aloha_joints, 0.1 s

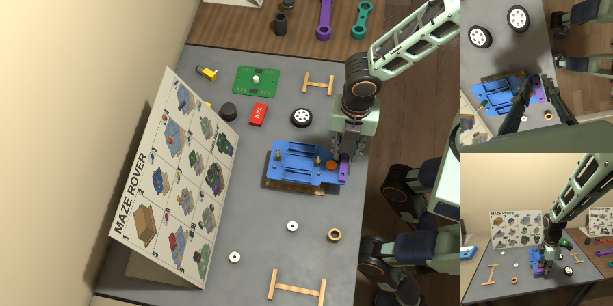R joints -17 5 3 139 0 36 98, 310 106 95, 0 0 -100, -98 -21 0, 28. Torso joints 305. Base. Camera 218 757 1140, 28 -44 -85, -90 -42 -8
[-0.302, 0.081, 0.059, 2.423, -0.005, 0.636, 1.719, 0.21, 0.305, 0.000, 0.000, 0.000]

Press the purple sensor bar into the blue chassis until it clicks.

[-0.302, 0.096, 0.059, 2.425, -0.007, 0.618, 1.721, 0.21, 0.305, 0.000, 0.000, 0.000]
